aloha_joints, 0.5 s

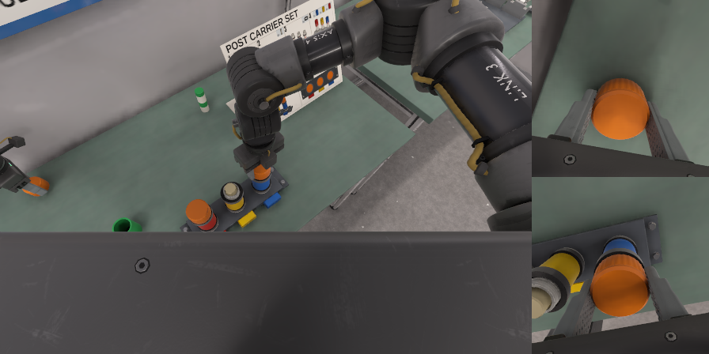R joints 89 -5 -111 103 -70 -5 -21, 395 14 141, 0 -1 -100, 62 -79 0, 53. L joints 71 65 -122 52 -44 20 -128, 396 711 20, 0 0 -100, -60 -80 0, 53. Torso joints 920. Base. Camera 110 1 713, 41 0 -91, 0 -100 0
[1.233, 1.130, -2.127, 0.910, -0.760, 0.354, -2.236, 0.48, 1.558, -0.089, -1.934, 1.794, -1.225, -0.085, -0.364, 0.48, 0.920, 0.000, 0.000, 0.000]

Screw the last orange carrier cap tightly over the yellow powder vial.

[1.213, 1.115, -2.126, 0.888, -0.745, 0.365, -2.231, 0.39, 1.527, -0.077, -1.918, 1.779, -1.240, -0.104, 0.718, 0.41, 0.926, 0.000, 0.000, 0.000]
